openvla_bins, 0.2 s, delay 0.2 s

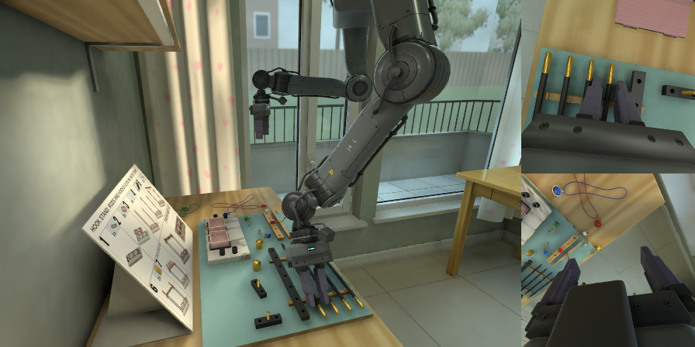R 8 -162 1079, 2 95 30, 24 -29 93, 94. L 125 278 585, 15 95 -28, -97 9 -22, 22. Base. Camera 472, -2 -95 -30

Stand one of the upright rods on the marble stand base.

128 128 128 128 128 128 255 128 128 128 128 128 128 1 128 128 128
